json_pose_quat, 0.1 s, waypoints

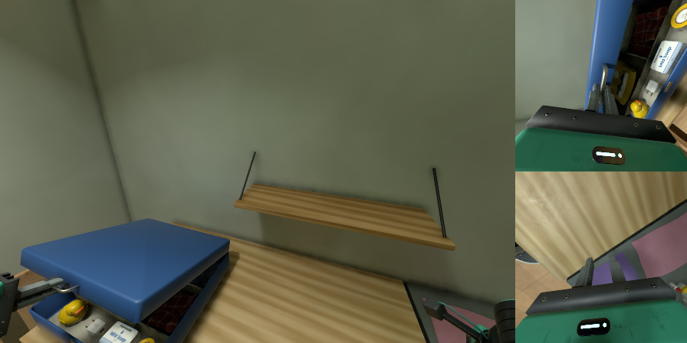R 454 -264 192, 18 0 -98, 91 -38 16, 30. L 287 614 272, 90 0 -44, -44 0 -90, 8. Base. Head 20 20. Camera 140 33 695, 88 32 -34, 34 -94 0
{"right": {"position": [0.454, -0.264, 0.192], "rotation": [0.049, 0.826, 0.556, 0.073], "gripper": 0.030}, "left": {"position": [0.287, 0.614, 0.272], "rotation": [0.377, -0.600, 0.599, -0.373], "gripper": 0.008}, "base": [0.000, 0.000, 0.000], "head": [0.351, 0.350]}

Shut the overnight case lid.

{"right": {"position": [0.455, -0.264, 0.191], "rotation": [0.047, 0.826, 0.557, 0.071]}, "left": {"position": [0.273, 0.614, 0.229], "rotation": [0.387, -0.590, 0.591, -0.391], "gripper": 0.006}, "head": [0.349, 0.355]}
